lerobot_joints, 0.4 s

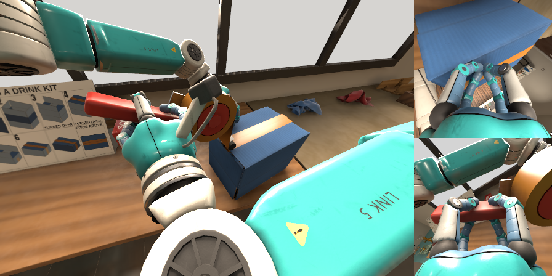R joints 52 7 -99 109 -42 -86 -95, 336 119 338, 85 53 -4, 6 -17 -98, 24, tips 0 -19 123, 21 0 122, 0 19 122, -21 0 122. L joints 63 11 -66 42 -74 57 8, 517 -36 204, -10 -64 -76, 96 -25 9, 6, tips 0 10 123, 9 0 123, 0 -10 123, -9 0 123. Torso joints 670. Base. Head 6 44. Camera 156 9 469, 72 7 -69, 10 -99 0
{"right_j1.pos": 51.9, "right_j2.pos": 6.9, "right_j3.pos": -98.6, "right_j4.pos": 108.6, "right_j5.pos": -42.2, "right_j6.pos": -85.6, "right_j7.pos": -95.5, "right_grip.pos": 19, "right_thumb_x.pos": 0.0, "right_thumb_y.pos": -18.6, "right_thumb_z.pos": 122.6, "right_index_x.pos": 21.4, "right_index_y.pos": 0.0, "right_index_z.pos": 122.4, "right_middle_x.pos": 0.0, "right_middle_y.pos": 18.9, "right_middle_z.pos": 122.0, "right_ring_x.pos": -21.1, "right_ring_y.pos": 0.0, "right_ring_z.pos": 122.5, "left_j1.pos": 62.6, "left_j2.pos": 11.3, "left_j3.pos": -66.2, "left_j4.pos": 42.3, "left_j5.pos": -74.2, "left_j6.pos": 57.3, "left_j7.pos": 7.7, "left_grip.pos": 5, "left_thumb_x.pos": 0.0, "left_thumb_y.pos": 9.6, "left_thumb_z.pos": 123.1, "left_index_x.pos": 8.8, "left_index_y.pos": 0.0, "left_index_z.pos": 122.9, "left_middle_x.pos": 0.0, "left_middle_y.pos": -9.8, "left_middle_z.pos": 123.5, "left_ring_x.pos": -9.3, "left_ring_y.pos": 0.0, "left_ring_z.pos": 123.3, "t1.pos": 670.4, "forward.pos": 0.0, "left.pos": 0.0, "turn_left.pos": 0.0, "pan.pos": 6.0, "tilt.pos": 43.9}

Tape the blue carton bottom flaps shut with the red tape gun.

{"right_j1.pos": 51.5, "right_j2.pos": 7.4, "right_j3.pos": -97.7, "right_j4.pos": 109.2, "right_j5.pos": -42.5, "right_j6.pos": -84.9, "right_j7.pos": -93.2, "right_grip.pos": 7, "right_thumb_x.pos": -1.0, "right_thumb_y.pos": 8.6, "right_thumb_z.pos": 103.9, "right_index_x.pos": -20.0, "right_index_y.pos": -2.0, "right_index_z.pos": 85.6, "right_middle_x.pos": -2.0, "right_middle_y.pos": -16.5, "right_middle_z.pos": 95.9, "right_ring_x.pos": 20.5, "right_ring_y.pos": -2.0, "right_ring_z.pos": 86.7, "left_j1.pos": 62.3, "left_j2.pos": 10.5, "left_j3.pos": -66.1, "left_j4.pos": 40.6, "left_j5.pos": -74.0, "left_j6.pos": 57.4, "left_j7.pos": 6.4, "left_grip.pos": 4, "left_thumb_x.pos": 0.0, "left_thumb_y.pos": 9.0, "left_thumb_z.pos": 123.5, "left_index_x.pos": 30.6, "left_index_y.pos": 0.0, "left_index_z.pos": 128.9, "left_middle_x.pos": 0.0, "left_middle_y.pos": -9.2, "left_middle_z.pos": 122.9, "left_ring_x.pos": -9.8, "left_ring_y.pos": 0.0, "left_ring_z.pos": 122.7, "t1.pos": 670.1, "forward.pos": 0.0, "left.pos": 0.0, "turn_left.pos": 0.0, "pan.pos": 6.0, "tilt.pos": 43.9}
